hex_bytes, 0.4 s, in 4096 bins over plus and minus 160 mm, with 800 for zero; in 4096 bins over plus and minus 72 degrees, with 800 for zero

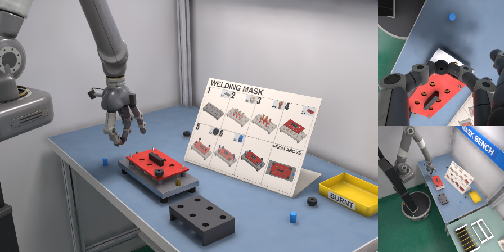R -239 560 1384, 0 100 0, 40 0 92, 19, tips 0 -21 175, 30 94 176, 0 21 177, -30 95 177. Base. Camera 685, -1 36 93, 100 3 0

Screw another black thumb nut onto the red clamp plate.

800800800800800800F958008008008008008008008008008008008006488097B4
